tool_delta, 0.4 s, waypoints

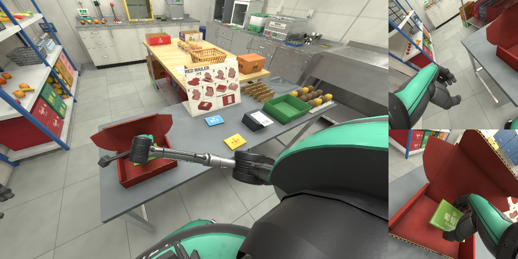R -205 492 311, -3 100 8, -43 -9 90, 69, tips 15 4 125, 21 88 125, 4 89 125, -13 89 121, -28 84 109. L -507 407 88, 18 98 7, 46 -2 -89, 36, tips 15 -21 124, 21 -72 125, 4 -73 125, -13 -73 122, -27 -75 110. Base. Head -28 44. Camera 589, 2 73 68, 100 -3 0

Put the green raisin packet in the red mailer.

R505506555500500500485t500522499i500488500m500492499r500497500 L500500500t500500500m500501500r499500500l500500500 B500500500
